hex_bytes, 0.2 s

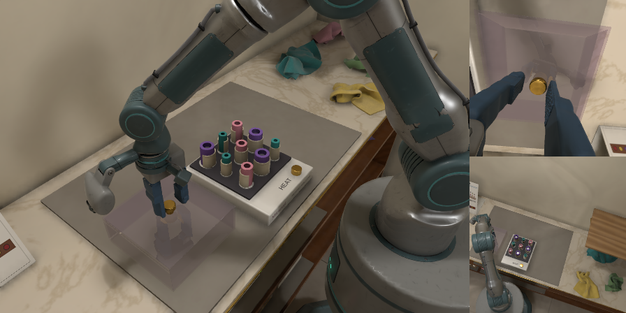R -151 612 544, 0 100 1, -75 0 -66, 42. Camera 727, 1 65 76, 100 -1 0

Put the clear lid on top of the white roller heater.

7FB80480B80080080089C
